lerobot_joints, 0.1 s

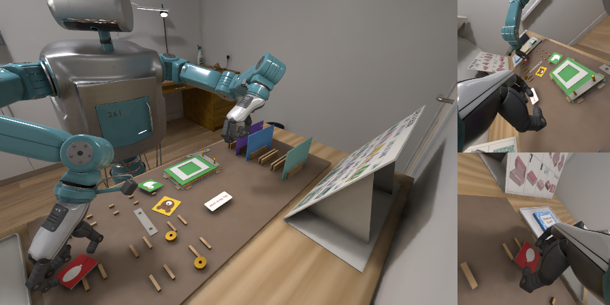R joints 112 36 -112 84 -115 91 -60, 628 -312 826, 0 0 -100, 35 -94 0, 35, tips 15 12 111, 15 81 112, 6 44 74. L joints 92 22 -46 60 90 -95 -53, 627 136 940, 0 -1 -100, -3 100 -1, 16, tips 17 -25 106, 17 -69 107, 6 -44 74. Torso joints 175. Base. Camera 987 -276 1230, -59 62 -52, 71 70 4
{"right_j1.pos": 112.4, "right_j2.pos": 35.5, "right_j3.pos": -111.7, "right_j4.pos": 84.3, "right_j5.pos": -114.7, "right_j6.pos": 91.5, "right_j7.pos": -59.9, "right_grip.pos": 36, "right_thumb_x.pos": 15.1, "right_thumb_y.pos": 12.3, "right_thumb_z.pos": 110.8, "right_index_x.pos": 15.4, "right_index_y.pos": 81.0, "right_index_z.pos": 112.0, "right_middle_x.pos": 6.1, "right_middle_y.pos": 43.6, "right_middle_z.pos": 74.2, "left_j1.pos": 92.2, "left_j2.pos": 21.7, "left_j3.pos": -46.1, "left_j4.pos": 59.8, "left_j5.pos": 90.1, "left_j6.pos": -95.3, "left_j7.pos": -53.4, "left_grip.pos": 17, "left_thumb_x.pos": 17.1, "left_thumb_y.pos": -25.3, "left_thumb_z.pos": 106.4, "left_index_x.pos": 17.1, "left_index_y.pos": -68.9, "left_index_z.pos": 107.4, "left_middle_x.pos": 6.3, "left_middle_y.pos": -43.5, "left_middle_z.pos": 74.4, "t1.pos": 175.3, "forward.pos": 0.0, "left.pos": 0.0, "turn_left.pos": 0.0}

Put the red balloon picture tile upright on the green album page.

{"right_j1.pos": 111.1, "right_j2.pos": 35.2, "right_j3.pos": -112.0, "right_j4.pos": 83.8, "right_j5.pos": -115.4, "right_j6.pos": 90.6, "right_j7.pos": -59.2, "right_grip.pos": 36, "right_thumb_x.pos": 15.2, "right_thumb_y.pos": 13.0, "right_thumb_z.pos": 110.9, "right_index_x.pos": 15.4, "right_index_y.pos": 81.2, "right_index_z.pos": 112.0, "right_middle_x.pos": 6.1, "right_middle_y.pos": 43.1, "right_middle_z.pos": 74.5, "left_j1.pos": 92.1, "left_j2.pos": 21.7, "left_j3.pos": -46.1, "left_j4.pos": 59.8, "left_j5.pos": 90.1, "left_j6.pos": -95.3, "left_j7.pos": -53.5, "left_grip.pos": 16, "left_thumb_x.pos": 17.1, "left_thumb_y.pos": -25.4, "left_thumb_z.pos": 106.4, "left_index_x.pos": 17.0, "left_index_y.pos": -68.9, "left_index_z.pos": 107.3, "left_middle_x.pos": 6.3, "left_middle_y.pos": -43.5, "left_middle_z.pos": 74.3, "t1.pos": 175.3, "forward.pos": 0.0, "left.pos": 0.1, "turn_left.pos": 0.0}
